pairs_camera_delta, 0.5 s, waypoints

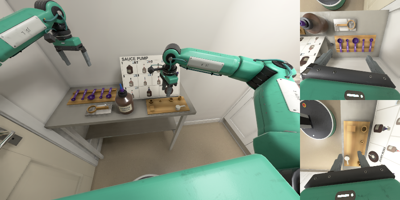R 93 -51 578, 0 69 72, -33 -68 65, 49. L -390 -201 545, 0 69 72, -100 -6 6, 110. Camera 547, 0 -69 -72

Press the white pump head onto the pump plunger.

R: position x=+81 y=+37 z=+32 rotation rx=-0.3 ry=+2.8 rz=+2.6 | L: position x=+0 y=+0 z=+0
